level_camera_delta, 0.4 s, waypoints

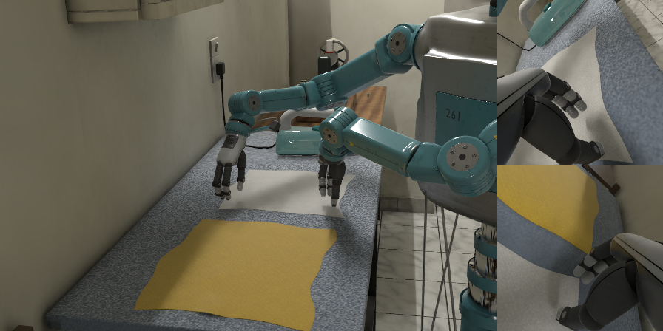R -64 542 1459, 0 100 0, -51 0 -86, 47, tips 15 16 124, 21 78 125, 4 78 125. L 170 541 1389, -5 100 0, 11 0 -99, 47, tips 15 -16 124, 21 -78 125, 4 -78 125. Camera 1399, -1 31 95, 100 5 0

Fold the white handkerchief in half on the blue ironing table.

R503519500499500500501t499500500i500500500m500500500 L501519500501500500501t500500500i500500500m500500500
